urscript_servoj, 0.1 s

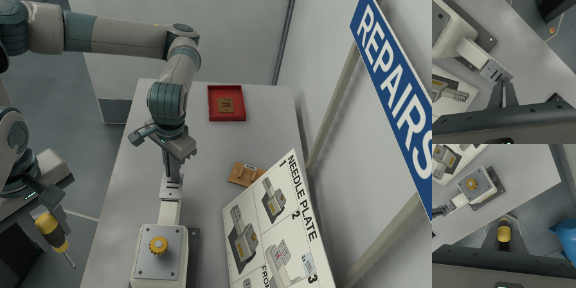R joints 98 36 -74 135 -70 100 -53, 397 -139 291, 0 0 -100, -42 -91 0, 29. L joints 69 38 -69 122 80 -105 -37, 498 162 124, -1 1 -100, -89 46 1, 8. Torso joints 668. Base. Camera 724 -343 870, -15 64 -75, 96 27 4
servoj([1.7152, 0.6344, -1.2903, 2.3645, -1.2279, 1.7398, -0.9275]) # right
rq_move(198) # right
servoj([1.1963, 0.6563, -1.2059, 2.1299, 1.3882, -1.8390, -0.6485]) # left
rq_move(239) # left
set_torso([0.668])
set_base([0.000, 0.000, 0.0000])

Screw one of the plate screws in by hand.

rq_move(255) # right
servoj([1.2175, 0.6616, -1.2335, 2.1307, 1.3973, -1.8190, -1.0793]) # left
rq_move(244) # left
set_base([0.000, 0.000, 0.0004])
